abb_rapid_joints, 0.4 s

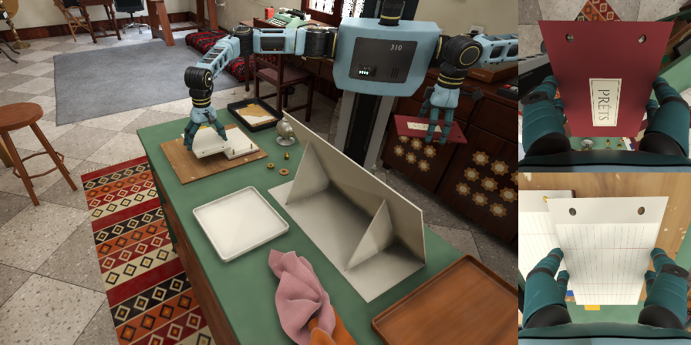R joints 97 83 -105 81 -87 81 -139, 441 -541 58, 2 1 -100, 73 -69 1, 112, tips 19 -63 131, 19 69 129, -19 69 129, -19 -63 132. L joints 123 54 -108 129 -70 86 74, 354 162 174, 0 0 -100, 100 4 0, 112, tips 18 70 128, 19 -69 129, -19 -69 129, -19 70 128. Torso joints 624. Base. Camera 1245 -102 621, -75 -23 -62, -29 96 0
T_ROB_R: MoveAbsJ [97.5,82.7,-104.7,81.2,-87.4,81.5,-138.5], vmax, fine, tool0;
T_ROB_R: g_MoveTo 111.7;
T_ROB_R: Set_thumb [18.8,-63.0,131.4];
T_ROB_R: Set_index [18.6,69.2,129.1];
T_ROB_R: Set_middle [-18.6,69.1,129.1];
T_ROB_R: Set_ring [-18.6,-63.0,131.5];
T_ROB_L: MoveAbsJ [122.8,54.1,-107.6,129.1,-69.5,85.9,73.6], vmax, fine, tool0;
T_ROB_L: g_MoveTo 111.7;
T_ROB_L: Set_thumb [18.4,70.1,128.0];
T_ROB_L: Set_index [18.6,-69.0,129.2];
T_ROB_L: Set_middle [-18.6,-69.2,129.3];
T_ROB_L: Set_ring [-18.6,70.3,127.9];
Set_torso [624.2];
Set_base [0.0,0.0,0.0];

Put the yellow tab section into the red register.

T_ROB_R: MoveAbsJ [96.4,102.0,-103.5,109.4,-90.3,79.4,-129.4], vmax, fine, tool0;
T_ROB_R: g_MoveTo 100.9;
T_ROB_R: Set_thumb [18.8,-53.0,134.4];
T_ROB_R: Set_index [18.6,50.5,134.5];
T_ROB_R: Set_middle [-18.6,51.6,134.2];
T_ROB_R: Set_ring [-18.6,-46.3,135.5];
T_ROB_L: MoveAbsJ [122.7,54.0,-107.6,128.9,-69.6,85.9,73.5], vmax, fine, tool0;
T_ROB_L: g_MoveTo 108.2;
T_ROB_L: Set_thumb [18.2,59.2,131.9];
T_ROB_L: Set_index [18.6,-53.0,134.2];
T_ROB_L: Set_middle [-18.6,-55.1,133.6];
T_ROB_L: Set_ring [-18.6,57.6,132.1];
